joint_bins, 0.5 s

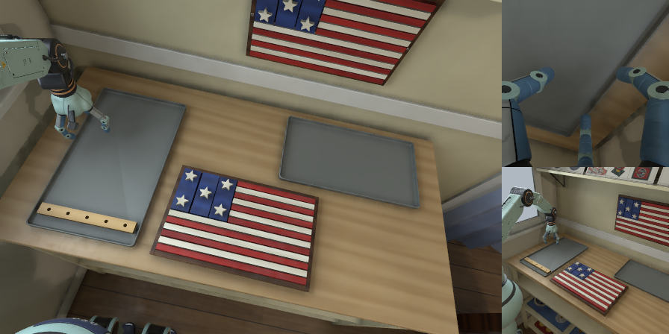R joints -15 52 72 -1 52 -71, 601 160 910, 0 0 -100, 7 100 0, 90, tips 0 -53 146, 45 26 147, -46 27 147. Torso joints 319. Base. Camera 160 -308 1647, 47 -3 -88, 14 -99 10

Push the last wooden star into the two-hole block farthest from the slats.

127 82 192 128 110 129 255 128 107 128 146 138 128 110 138 128 128 128 128 128
